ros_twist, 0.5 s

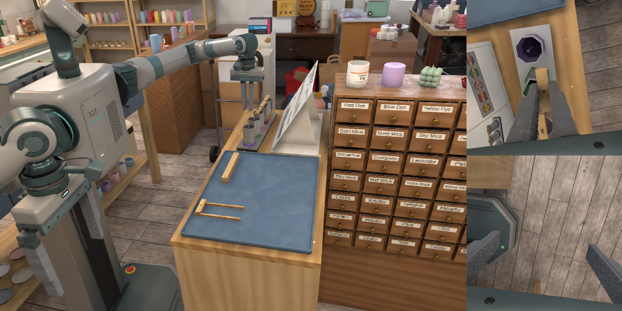R 305 -471 239, 0 0 -100, 0 -100 0, 128. L 487 466 156, -1 -1 -100, -99 14 1, 15. Camera 703 -872 715, -18 85 -50, 98 18 -6

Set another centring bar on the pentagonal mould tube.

right_twist: {linear: {x: 0.000, y: 0.001, z: 0.000}, angular: {x: 0.00, y: 0.00, z: 0.00}}
right_gripper: {position: 0.128}
left_twist: {linear: {x: 0.002, y: 0.003, z: -0.011}, angular: {x: 0.00, y: -0.01, z: 0.00}}
left_gripper: {position: 0.000}
